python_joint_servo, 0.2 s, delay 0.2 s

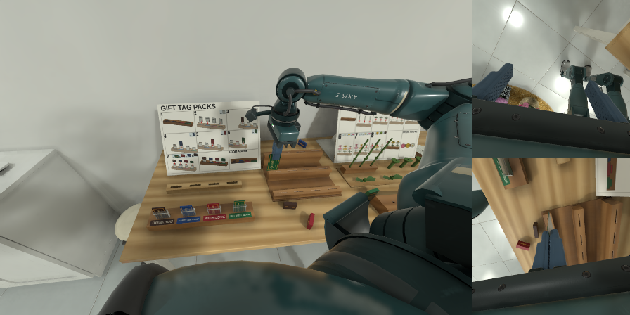R joints 111 74 -105 121 -83 92 -22, 371 -322 207, 0 -1 -100, 93 -38 1, 0. L joints 81 84 -71 120 94 -99 36, 352 378 213, 0 0 -100, 0 -100 0, 110. Torso joints 377. Base. Head -28 42. Camera 103 -39 532, 65 -35 -67, -47 -88 0
right.servo_j([1.939, 1.296, -1.836, 2.109, -1.447, 1.602, -0.379])
right.gripper.move(0.000)
left.servo_j([1.409, 1.472, -1.231, 2.094, 1.648, -1.730, 0.626])
left.gripper.move(0.110)
torso.move(0.377)
base.move(0.000, 0.000, 0.000)
head.move(-0.490, 0.734)

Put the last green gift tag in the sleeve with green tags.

right.servo_j([1.888, 1.096, -1.847, 2.210, -1.440, 1.497, -0.093])
left.servo_j([1.411, 1.472, -1.230, 2.094, 1.649, -1.732, 0.625])
torso.move(0.376)
